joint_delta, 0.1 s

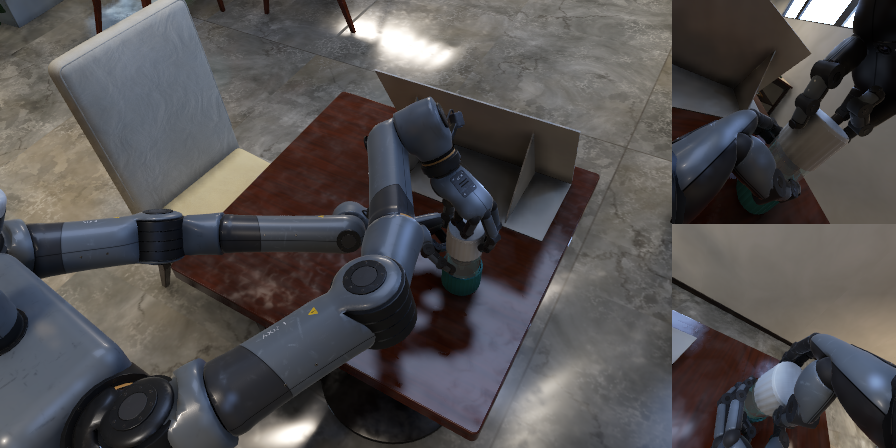R joints 91 48 -87 68 77 -109 132, 681 -301 906, 0 0 -100, -15 -99 0, 57, tips 6 10 122, 27 82 125, 6 86 124, -13 42 56. L joints 65 -3 -53 46 80 -11 51, 676 -298 835, -12 -96 -26, -99 13 0, 58, tips 14 -11 123, 27 -85 125, 6 -86 125, -14 -43 56. Torso joints 505. Camera 50 -562 1692, 48 45 -75, 61 -79 -7

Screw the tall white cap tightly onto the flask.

R526429454371580464579485t518536493i499484498m500478495r500501500 L504494500484497507505485t507463493i499519498m499519496r500500500
